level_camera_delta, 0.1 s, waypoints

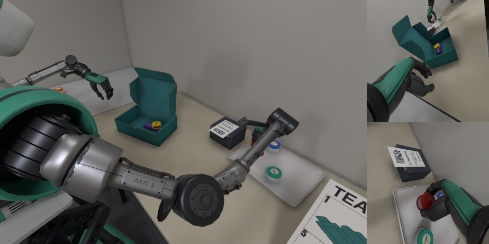R 275 502 545, 0 100 0, 17 0 99, 39, tips 15 20 124, 24 73 125, 6 74 125, -10 41 57, -21 40 52. L -414 454 897, 20 98 -4, -96 21 18, 23, tips 15 -28 125, 23 -65 126, 6 -66 126, -10 -40 66, -22 -39 60. Base. Camera 576, -1 57 82, 100 2 0

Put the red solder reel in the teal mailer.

R430468526499486501486t502520496i498488497m500489497r500501499l500500499 L500500501499499501501t500500500i500500500m500500500r500500500l500501500 B500500500
